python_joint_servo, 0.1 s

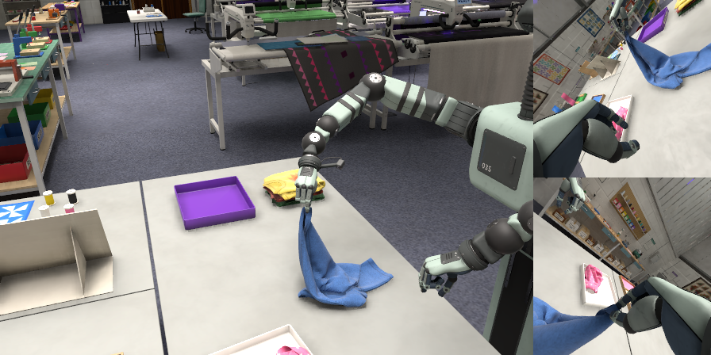R joints 115 41 44 84 3 -24 -80, 616 -147 262, 18 26 -95, 53 79 32, 0, tips 12 33 103, 15 45 104, 5 38 52, -8 36 47. L joints 106 71 74 125 47 10 -73, 467 217 222, 7 -5 -100, -83 56 -9, 13, tips 13 -21 104, 13 -58 105, 6 -36 62, -8 -34 55. Torso joints 798. Base. Camera 1043 870 893, -26 -86 -44, -95 30 -3
right.servo_j([2.014, 0.711, 0.776, 1.467, 0.049, -0.424, -1.389])
right.gripper.move(0.000)
right.move_thumb(0.012, 0.033, 0.103)
right.move_index(0.015, 0.045, 0.104)
right.move_middle(0.005, 0.038, 0.052)
right.move_ring(-0.008, 0.036, 0.047)
left.servo_j([1.849, 1.242, 1.298, 2.176, 0.814, 0.170, -1.277])
left.gripper.move(0.013)
left.move_thumb(0.013, -0.021, 0.104)
left.move_index(0.013, -0.058, 0.105)
left.move_middle(0.006, -0.036, 0.062)
left.move_ring(-0.008, -0.034, 0.055)
torso.move(0.798)
base.move(0.000, 0.000, 0.000)

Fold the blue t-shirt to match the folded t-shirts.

right.servo_j([1.976, 0.698, 0.774, 1.441, 0.050, -0.364, -1.362])
right.move_thumb(0.014, 0.044, 0.099)
right.move_index(0.016, 0.036, 0.100)
right.move_middle(0.005, 0.038, 0.053)
right.move_ring(-0.008, 0.035, 0.047)
left.servo_j([1.849, 1.243, 1.298, 2.176, 0.813, 0.170, -1.278])
left.move_thumb(0.013, -0.021, 0.105)
left.move_index(0.013, -0.057, 0.105)
